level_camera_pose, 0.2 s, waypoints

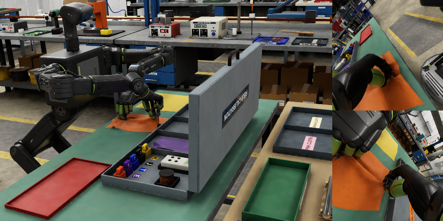R -83 634 1677, 18 98 -3, 44 -5 90, 0, tips 17 44 122, 24 58 125, 6 58 125, -10 43 56, -22 42 51. L -224 665 1768, -2 100 -4, 44 4 90, 0, tips 16 -45 121, 24 -60 125, 6 -56 123, -10 -41 57, -22 -41 52. Base. Camera 679, -2 34 94, 100 5 0
R479659669518598497544495590000t500500500i500500500m500500500r500500500l500500500 L444666692498600496544504590000t500500500i500500500m500500500r500500500l500500500 B500500500

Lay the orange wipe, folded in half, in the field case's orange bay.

R479659669517598496544496590000t500505499i499495498m500497498 L444663693498600497545504589000t502481491i498513495m500509496 B500501500
